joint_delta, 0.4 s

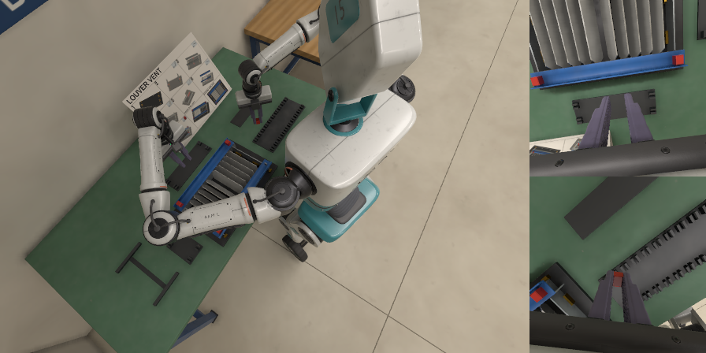R joints 110 6 -109 90 -69 74 109, 422 29 91, 0 0 -100, -52 -86 0, 15. L joints 95 67 -80 100 -85 104 -131, 441 371 153, 0 0 -100, -26 97 0, 24. Torso joints 361. Base. Camera -96 371 929, 33 -21 -92, -67 -74 -7

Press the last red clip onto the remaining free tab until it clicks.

R514450545559501503441485 L501500500500500501500500 B500500500
